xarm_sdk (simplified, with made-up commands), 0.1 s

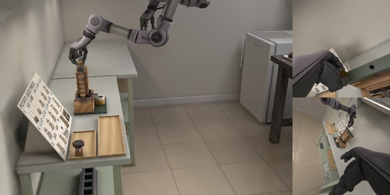R 348 -302 329, 0 0 -100, 38 93 0, 96, tips 15 -10 124, 26 103 125, 5 104 125, -11 40 66, -27 37 59. L 540 393 290, -1 -1 -100, -83 -56 1, 20, tips 18 -27 124, 22 -62 125, 5 -62 124, -11 -40 59, -27 -38 54. Base. Camera -217 1913 757, 24 -90 -37, -97 -25 -2
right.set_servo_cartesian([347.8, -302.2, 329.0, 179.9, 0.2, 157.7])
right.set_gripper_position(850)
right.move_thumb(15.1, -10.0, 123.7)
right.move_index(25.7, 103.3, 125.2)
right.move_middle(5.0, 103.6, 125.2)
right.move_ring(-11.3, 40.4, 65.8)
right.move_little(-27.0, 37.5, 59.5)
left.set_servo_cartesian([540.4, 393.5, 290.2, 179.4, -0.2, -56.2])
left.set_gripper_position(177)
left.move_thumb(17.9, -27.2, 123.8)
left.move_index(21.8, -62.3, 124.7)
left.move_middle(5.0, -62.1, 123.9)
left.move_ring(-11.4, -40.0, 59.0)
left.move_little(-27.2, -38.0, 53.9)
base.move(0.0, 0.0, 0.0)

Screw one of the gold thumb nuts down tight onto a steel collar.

right.set_servo_cartesian([347.3, -300.9, 328.2, 179.9, 0.2, 157.7])
right.move_thumb(15.0, -10.0, 124.0)
right.move_index(25.9, 103.3, 125.4)
right.move_middle(5.0, 103.8, 125.2)
right.move_ring(-11.4, 40.4, 65.9)
right.move_little(-27.1, 37.8, 59.1)
left.set_servo_cartesian([538.5, 396.6, 291.2, 180.1, -0.1, -84.2])
left.set_gripper_position(45)
left.move_thumb(15.9, -50.2, 115.7)
left.move_index(20.8, -50.1, 120.4)
left.move_middle(5.0, -52.1, 119.9)
left.move_ring(-11.4, -41.0, 57.0)
left.move_little(-27.2, -39.1, 51.8)
